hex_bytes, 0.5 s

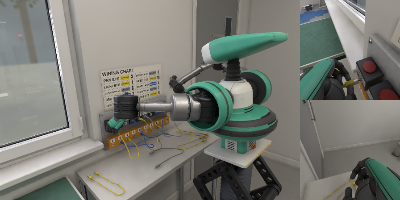R 237 384 1276, -6 85 53, 99 0 10, 10, tips 17 29 106, 17 65 108, 6 43 74, -10 40 66, -21 39 59. L -243 470 1034, -20 89 41, 74 -14 65, 2, tips 17 -34 106, 19 -57 108, 6 -45 63, -10 -43 56, -22 -42 51. Base. Camera 666, -1 27 96, 100 5 0

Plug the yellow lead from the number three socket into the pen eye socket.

800800800800800800E3680080080080080080080080080080080080080080080082E7FC806800800800FFF8077CA7D780A8357DC800800800800800800800800800800800800
